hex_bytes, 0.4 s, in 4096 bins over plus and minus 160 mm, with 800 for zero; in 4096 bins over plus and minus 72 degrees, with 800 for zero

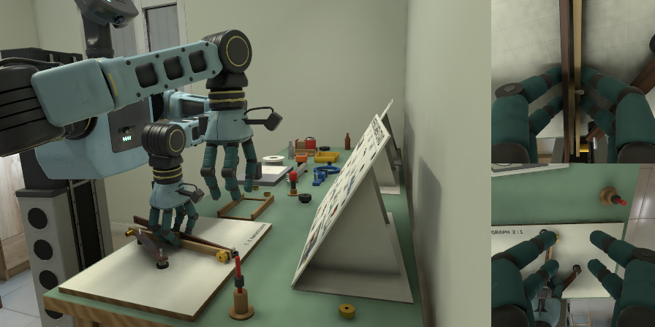R -31 160 583, 0 100 0, -39 0 -92, 34, tips 18 -25 131, 19 25 131, -19 25 131, -19 -25 131. L -172 304 733, -1 99 10, -58 8 -81, 13, tips 19 13 131, 19 -16 131, -19 -16 131, -19 14 131. Base. Camera 326, -1 20 98, 100 5 0

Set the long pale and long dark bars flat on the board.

800800800800800800B2E8008008008008008008008008008008008007F97F87C2800800800FFF80077F7AB8008C97548008CC75680073C75C800800800
